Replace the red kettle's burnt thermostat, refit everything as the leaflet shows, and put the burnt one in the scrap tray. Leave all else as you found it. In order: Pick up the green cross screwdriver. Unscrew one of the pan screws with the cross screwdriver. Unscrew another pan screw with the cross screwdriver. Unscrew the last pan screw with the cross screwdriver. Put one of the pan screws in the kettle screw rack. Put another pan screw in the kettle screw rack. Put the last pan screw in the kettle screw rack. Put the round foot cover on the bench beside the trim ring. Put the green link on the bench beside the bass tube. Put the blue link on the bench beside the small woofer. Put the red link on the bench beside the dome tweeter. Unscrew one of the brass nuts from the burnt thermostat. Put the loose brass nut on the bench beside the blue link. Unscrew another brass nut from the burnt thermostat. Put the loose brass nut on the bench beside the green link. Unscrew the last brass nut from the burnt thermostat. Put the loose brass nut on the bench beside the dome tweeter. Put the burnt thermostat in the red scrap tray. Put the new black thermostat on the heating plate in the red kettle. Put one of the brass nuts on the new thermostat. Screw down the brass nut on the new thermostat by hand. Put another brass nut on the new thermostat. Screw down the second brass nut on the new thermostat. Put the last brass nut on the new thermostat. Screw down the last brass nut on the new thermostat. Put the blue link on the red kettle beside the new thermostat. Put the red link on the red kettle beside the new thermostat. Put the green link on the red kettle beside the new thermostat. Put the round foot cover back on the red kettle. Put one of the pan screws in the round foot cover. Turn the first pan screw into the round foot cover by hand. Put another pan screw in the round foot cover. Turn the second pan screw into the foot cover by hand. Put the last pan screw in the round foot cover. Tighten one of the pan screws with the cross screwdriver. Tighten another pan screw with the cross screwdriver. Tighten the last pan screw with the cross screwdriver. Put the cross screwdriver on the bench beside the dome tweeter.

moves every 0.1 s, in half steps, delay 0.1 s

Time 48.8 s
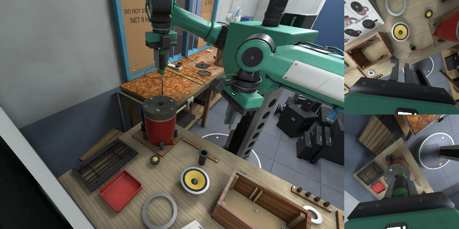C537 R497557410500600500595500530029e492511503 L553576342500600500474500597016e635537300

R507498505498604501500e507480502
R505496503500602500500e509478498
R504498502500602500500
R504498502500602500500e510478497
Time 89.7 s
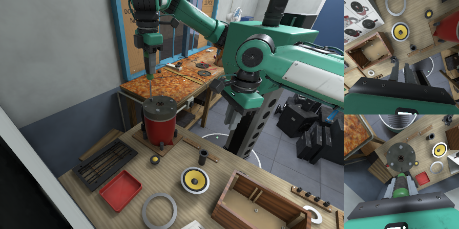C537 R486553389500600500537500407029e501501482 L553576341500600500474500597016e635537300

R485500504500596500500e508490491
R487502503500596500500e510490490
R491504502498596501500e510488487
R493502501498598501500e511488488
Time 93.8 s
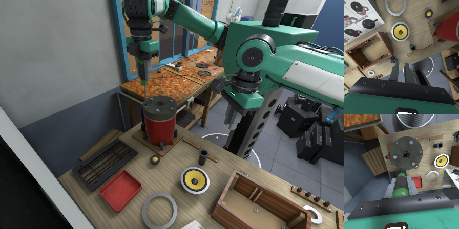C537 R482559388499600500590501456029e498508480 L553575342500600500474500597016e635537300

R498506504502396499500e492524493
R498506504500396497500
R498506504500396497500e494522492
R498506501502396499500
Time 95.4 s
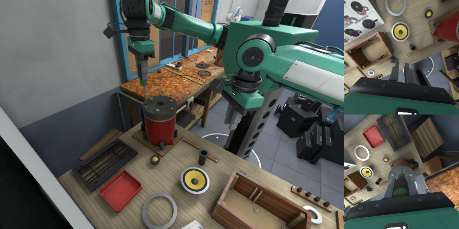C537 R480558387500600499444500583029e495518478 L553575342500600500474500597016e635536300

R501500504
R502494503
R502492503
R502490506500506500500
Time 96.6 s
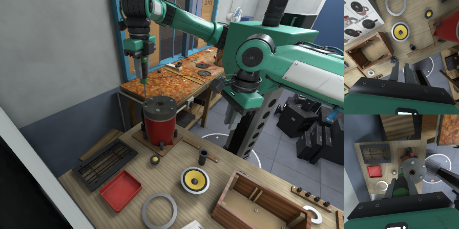C537 R480558388500600500565500576029e496513480 L553576342500600500474500597016e635537300

R502496503500604500500e507486499
R502498503500604500500
R505496503500602500500
R505498503500602500500e507486497
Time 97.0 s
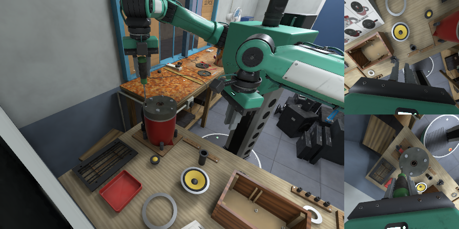C537 R481557388500600500600500508029e497510480 L553576342500600500474500597016e635537300

R504498502500604500500
R504498502500604500500
R504498502500602500500e508486494
R503498500498602501500
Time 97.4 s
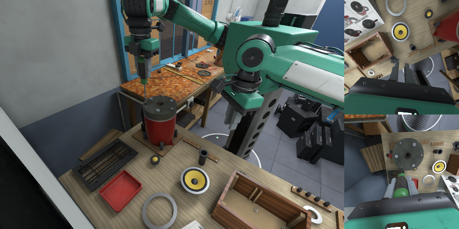C537 R482558388500600501576500435029e499506480 L553576341500600500474500597016e635536300

R503498500498602501500e511482491
R504496502500604500500
R503496500500604500500
R501498502500602500500e512484490
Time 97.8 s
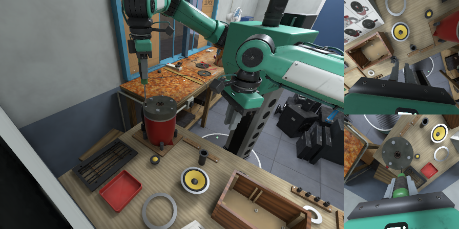C537 R482557387500600501508501400029e501502479 L553576341500600500474500597016e635537300

R500496500498602501500
R500496500498602501500e514482489
R501498502500602500500
R500500503500596500500
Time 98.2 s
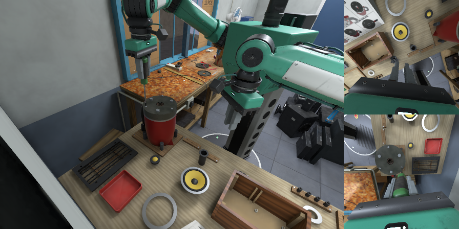C537 R482557387500600500435500424029e504498477 L553575342500600500474500597016e635537300

R500502503498560501500e508492491
R500504503
R501506504500502500500
R501506504
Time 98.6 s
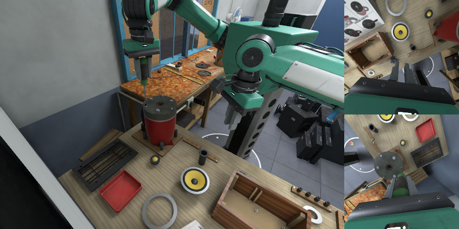C537 R482558386500600500418500443029e505496477 L553576342500600500474500597016e635537300

hold
hold
R501506504502456499500
R501506504502412499500e486526498
R502506506500398500500
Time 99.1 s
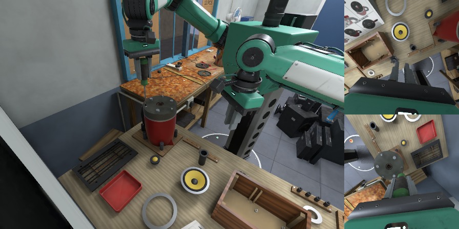C537 R482558386500600500432500426029e504498477 L553576341500600500474500597016e635537300

R501506507500398500500e484526502
R501506507500396500500
R499506506500396500500e486526498
R499506506500396500500
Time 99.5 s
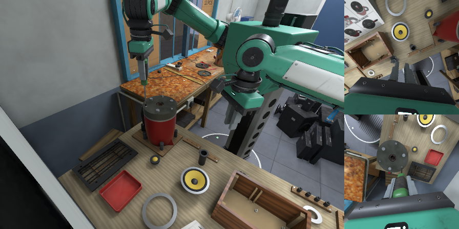C537 R482558387500600500503500400029e501503479 L553576342500600500474500597016e635537300

R499506506500394500500e487526500
R498506507500394500500
R498506507500394500500e489524499
R498506504500396500500
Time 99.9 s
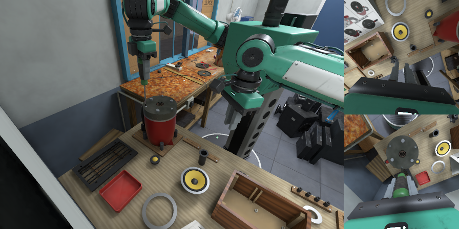C537 R482558388500600500573500431029e498507480 L553576342500600500474500597016e635537300

R498506504500394500500e491524495
R498506504502394499500
R497506502500394500500e492522493
R497506502500394500500
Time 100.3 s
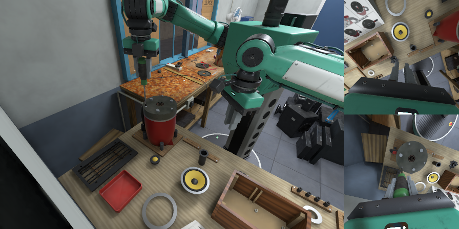C537 R481558388499600500600501503029e497510480 L553576342500600500474500597016e635537300

R498506501499396498500e493522495
R498506501500396500500
R501508502500394500500
R501506502502394499500e496520495
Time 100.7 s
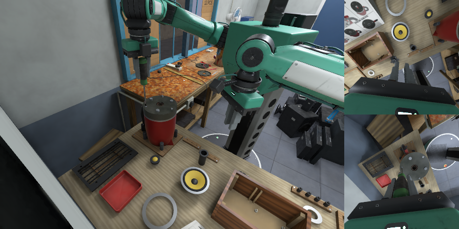C537 R480558388499600500569501573029e496514479 L553576342500600500474500597016e635537300

R501506502500396497500
R501506502500394497500e497518493
R501506502500394497500
R503506500502394499500
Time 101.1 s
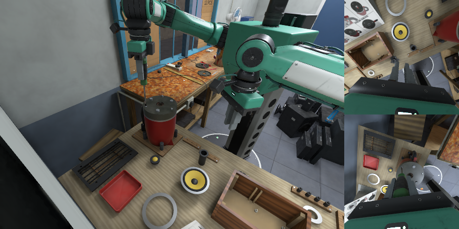C537 R480558387499600500497500600029e495517479 L553576342500600500474500597016e635537300

R504504502502404499500e498516488
R502500503502438499500
R501494504
R501492504
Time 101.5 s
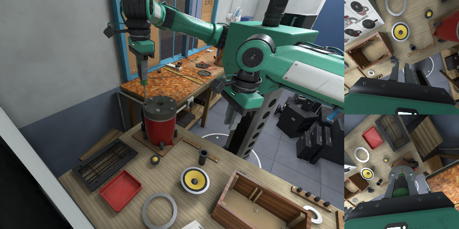C537 R480558387499600500444500583029e495518478 L553576341500600500474500597016e635537300

R502490506500506500500
R502492506500542500500e503492495
R501496504500582500500e505490496
R501498504500600500500
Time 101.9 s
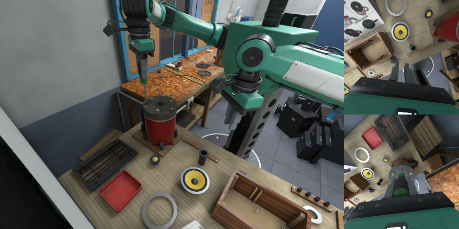C537 R480557387500600500464500593029e495516478 L553575342500600500474500597016e635536300

R501498507500602500500e503492500
R501498507500602500500
R502498506500602500500e504490499
R501498504500604500500
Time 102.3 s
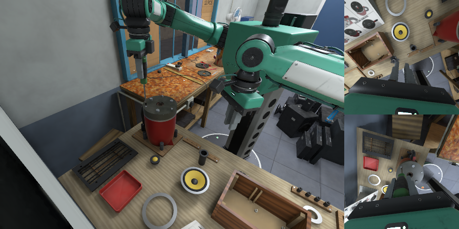C537 R480557388500600500540499592029e496514479 L553576342500600500474500597016e635536300

R501498504500604500500e506488498
R504498505500602500500
R505498506498604501500e504486499
R507498505500604500500e506486498
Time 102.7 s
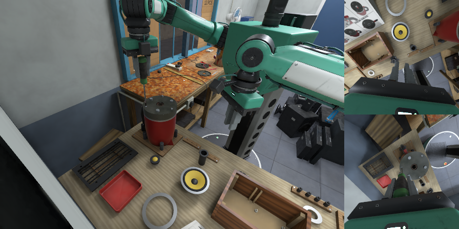C537 R481557388500600500593500537029e497511480 L553576341500600500474500597016e635537300

R505496503500604500500e507486497
R504498502500602500500
R502498503500602500500e508486494
R502498503500602500500
